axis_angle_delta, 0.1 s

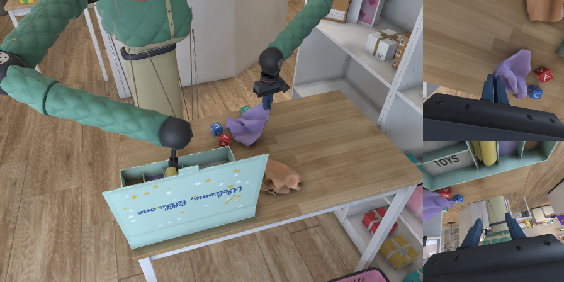R 685 -147 241, -76 11 -64, -16 -99 1, 50. L 593 284 136, 0 0 -100, -5 -100 0, 5. Base. Camera 1492 -335 962, -67 28 -68, 42 91 -4

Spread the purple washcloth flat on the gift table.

right position: 0.0 0.0 0.0
left position: 0.7 -0.8 3.7; rotation: 0.57 0.80 0.16 0.2; gripper: 0.0
base: 0.0 0.0 0.0
